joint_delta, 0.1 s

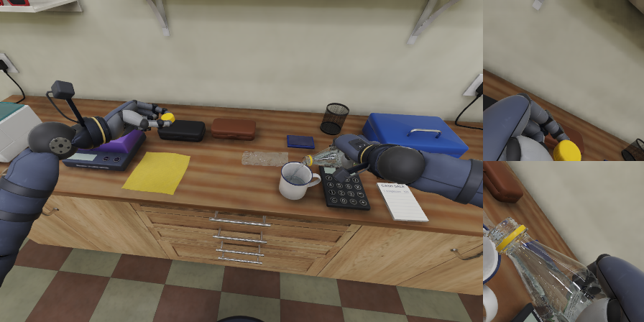R joints 90 61 -105 117 -152 46 -118, 585 -224 922, 35 -6 -94, 88 35 31, 14, tips 17 22 122, 17 56 122, 4 46 124, -12 52 120, -28 65 109. L joints 12 50 4 119 74 -47 67, 546 243 1064, 30 -90 -31, -95 -31 0, 14, tips 15 -25 124, 15 -65 125, 6 -45 63, -10 -43 56, -22 -41 51. Torso joints 654. Camera 130 9 1366, 69 7 -72, 11 -99 0

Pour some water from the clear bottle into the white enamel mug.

R502500499502501504498486t502540486i503481493m501488494r500499500l500499500 L499500501500500500500486t502478494i503520493m500500500r500501500l500500500
